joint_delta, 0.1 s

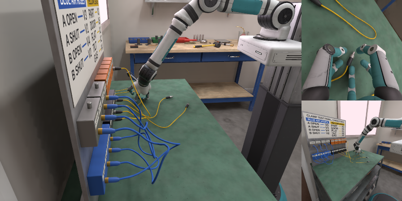R joints -9 74 73 114 -46 60, 719 -61 33, 24 -62 -74, -97 -13 -21, 51, tips 0 -33 147, 32 -10 146, 20 27 146, -20 27 147, -32 -10 147. Torso joints 850. Base. Camera 638 1001 520, 1 -90 -45, -100 -1 1

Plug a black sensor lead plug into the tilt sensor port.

R507495513482511506501t500500500i500500500m500500500r500500500l500500500 B500500500
